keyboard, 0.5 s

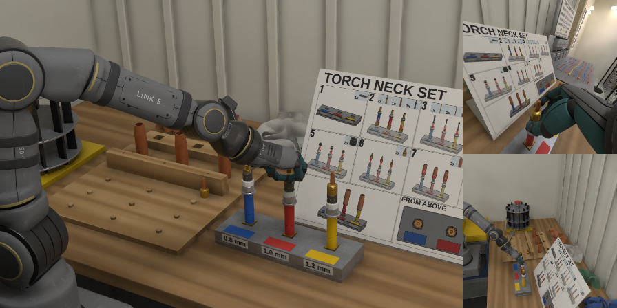R 66 643 1191, 16 84 52, 96 0 -29, 11, tips 13 21 105, 18 58 105, 4 31 88. Base. Camera 792, -2 45 89, 100 5 0

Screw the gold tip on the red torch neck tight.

> x11 thumb 2 25 -10 index -1 -15 -6
